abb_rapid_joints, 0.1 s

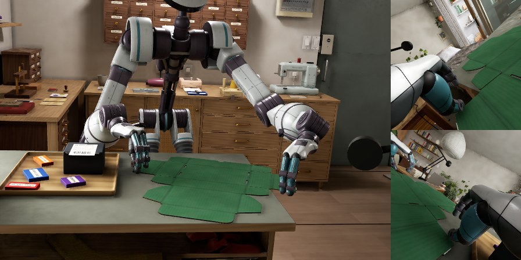R joints 42 23 0 108 30 -49 -4, 823 -289 895, 56 11 -82, 80 16 57, 38, tips 21 30 153, 30 88 155, 6 88 154. L joints 83 15 -28 50 66 -48 -41, 1048 121 882, 30 -25 -92, -70 59 -39, 40, tips 22 -28 153, 30 -88 154, 6 -88 154. Torso joints 434. Base. Camera 2173 -510 1361, -93 27 -24, 27 96 6
T_ROB_R: MoveAbsJ [41.5,22.7,-0.4,108.0,29.8,-48.5,-3.5], vmax, fine, tool0;
T_ROB_R: g_MoveTo 37.6;
T_ROB_R: Set_thumb [21.4,30.2,152.8];
T_ROB_R: Set_index [29.7,88.1,154.6];
T_ROB_R: Set_middle [6.0,88.4,154.4];
T_ROB_L: MoveAbsJ [83.4,15.2,-28.0,50.1,66.3,-48.3,-40.8], vmax, fine, tool0;
T_ROB_L: g_MoveTo 40.2;
T_ROB_L: Set_thumb [21.6,-27.7,152.9];
T_ROB_L: Set_index [29.6,-88.5,154.3];
T_ROB_L: Set_middle [6.0,-88.2,154.4];
Set_torso [434.5];
Set_base [0.0,0.0,0.0];

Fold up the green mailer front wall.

T_ROB_R: MoveAbsJ [41.1,25.0,-0.9,107.7,35.5,-47.5,-6.6], vmax, fine, tool0;
T_ROB_R: g_MoveTo 44.6;
T_ROB_R: Set_thumb [21.4,22.8,153.8];
T_ROB_R: Set_index [29.7,88.5,154.3];
T_ROB_R: Set_middle [5.9,88.3,154.5];
T_ROB_L: MoveAbsJ [79.5,19.1,-28.2,58.9,65.9,-50.8,-36.9], vmax, fine, tool0;
T_ROB_L: g_MoveTo 40.4;
T_ROB_L: Set_thumb [21.7,-27.4,153.0];
T_ROB_L: Set_middle [6.0,-88.2,154.5];
Set_base [0.1,-0.2,0.0];
